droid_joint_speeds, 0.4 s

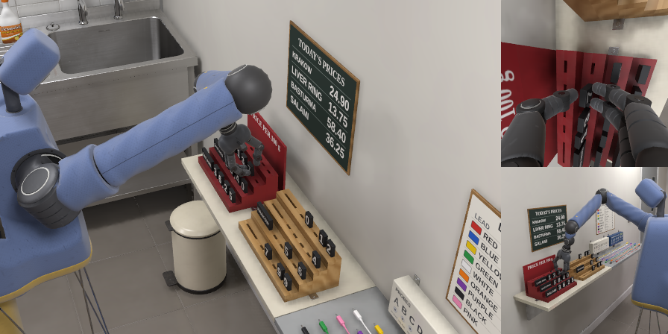R joints 119 17 -119 115 -65 -8 8, 761 -2 121, 42 -3 -91, -91 5 -42, 23, tips 0 -23 176, 15 23 178, -15 22 178. Torso joints 645. Base. Camera -111 -1680 1449, 38 72 -58, 89 -46 1

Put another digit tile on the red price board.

[0.17, 0.09, 0.07, 0.07, -0.06, 0.16, -0.03, 0.84, 0.000, 0.008, -0.001, 0.000, 0.000, 0.000, 0.000, 0.000, 0.000, 0.000, 0.000, 0.000, 0.000]
